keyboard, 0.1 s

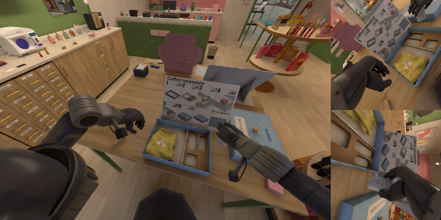R 296 479 256, 49 77 40, -63 0 77, 40, tips 18 28 126, 23 83 128, 2 83 130, -12 106 120, -25 81 104. L -126 424 270, 0 100 0, -65 0 -76, 15, tips 15 -32 125, 21 -62 125, 4 -62 126, -13 -62 122, -28 -64 109. Base. Head 14 48. Camera 617, 0 74 67, 100 0 0

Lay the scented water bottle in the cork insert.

R> a5 r1 w1 k1 q2 j1 x15 L> x1
